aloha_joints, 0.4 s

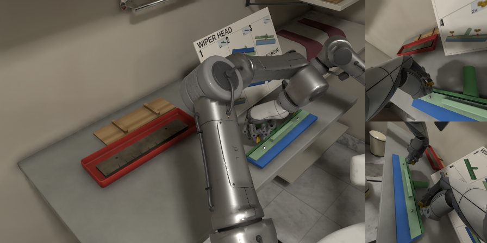R joints 68 50 -32 95 99 -88 -24, 667 -167 55, 0 0 -100, 17 99 0, 7, tips 16 36 134, 26 60 136, 6 58 135, -11 45 61. L joints 122 28 -102 83 -77 101 -42, 564 4 56, 0 0 -100, -36 -93 0, 7, tips 16 -36 135, 26 -59 136, 7 -61 136, -11 -45 61. Torso joints 445. Base. Camera -143 410 752, 76 -18 -63, -25 -97 -2
[2.125, 0.494, -1.776, 1.451, -1.350, 1.761, -0.730, 0.07, 0.016, -0.036, 0.135, 0.026, -0.059, 0.136, 0.007, -0.061, 0.136, -0.011, -0.045, 0.061, 1.182, 0.869, -0.553, 1.651, 1.735, -1.541, -0.412, 0.07, 0.016, 0.036, 0.134, 0.026, 0.060, 0.136, 0.006, 0.058, 0.135, -0.011, 0.045, 0.061, 0.445, 0.000, 0.000, 0.000]

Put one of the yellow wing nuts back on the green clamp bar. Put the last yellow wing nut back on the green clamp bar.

[2.147, 0.470, -1.773, 1.491, -1.311, 1.757, -0.671, 0.00, 0.017, -0.046, 0.132, 0.025, -0.053, 0.134, 0.007, -0.057, 0.134, -0.011, -0.045, 0.061, 1.134, 0.929, -0.528, 1.748, 1.756, -1.525, -0.355, 0.00, 0.017, 0.048, 0.130, 0.024, 0.052, 0.133, 0.006, 0.054, 0.133, -0.011, 0.047, 0.061, 0.446, 0.000, 0.000, 0.000]
